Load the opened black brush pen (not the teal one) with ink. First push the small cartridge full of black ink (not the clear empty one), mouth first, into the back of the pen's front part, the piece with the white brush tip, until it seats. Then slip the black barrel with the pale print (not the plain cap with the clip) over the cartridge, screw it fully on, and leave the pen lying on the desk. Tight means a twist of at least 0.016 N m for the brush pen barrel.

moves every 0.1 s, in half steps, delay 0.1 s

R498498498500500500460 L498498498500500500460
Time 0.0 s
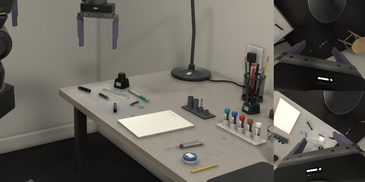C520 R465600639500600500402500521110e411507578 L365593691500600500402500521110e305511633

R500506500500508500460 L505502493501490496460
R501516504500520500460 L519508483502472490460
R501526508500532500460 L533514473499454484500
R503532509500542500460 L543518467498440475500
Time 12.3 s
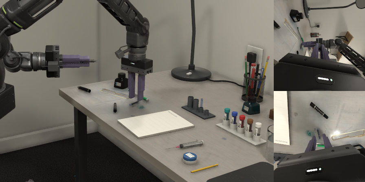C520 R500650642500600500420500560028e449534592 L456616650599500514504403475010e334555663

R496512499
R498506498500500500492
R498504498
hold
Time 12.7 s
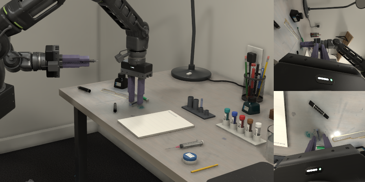C520 R500653642500600500420500560028e451535593 L456616650599500514504403475010e334555663

hold
R498498500500500498492
R498498500500500498492
R498498500500500500493
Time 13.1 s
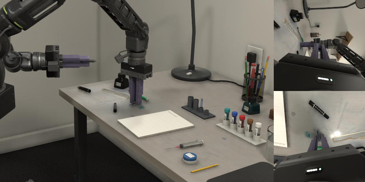C520 R500653643501600500420501560013e451535593 L456616650599500514504403475010e334555663

R498498498500500500495
R498498498502500500497
hold
hold
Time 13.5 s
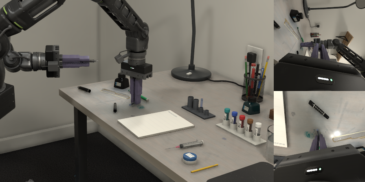C520 R500653642501600500420500560006e451535593 L456616650599500514504403475010e334555663

R498498500500500500497
R498496500
R498488500
R498476500
R496456499500510500500
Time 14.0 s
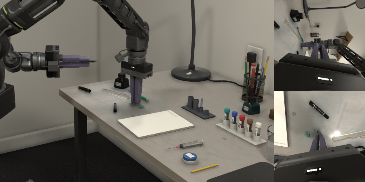C520 R500651642500600500420500560006e450535593 L456616650599500514504403475010e334555663

R494438501500522500500
R484422509500542500500
R470414519500558500500
R458416529500564500500
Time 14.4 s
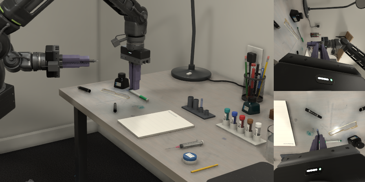C520 R497637644501600500437500578006e445528592 L456616650599500514504403475010e334555663

R449422534500566500500
R441428532500558502500
R436436529500544502500
R436458517500526500500
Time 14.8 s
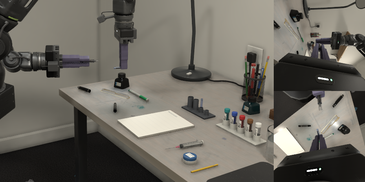C520 R486620651501600500479500598006e435520592 L456616650599500514504403475010e334555663

R445480502
R460494497
R474498497
R486498498
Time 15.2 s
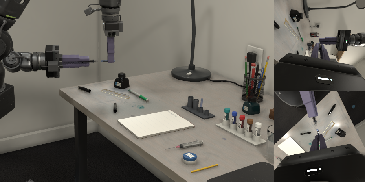C520 R475616652501600500486500599006e429515589 L456616650599500514504403475010e334555663

hold
hold
hold
R494498497
R492498497
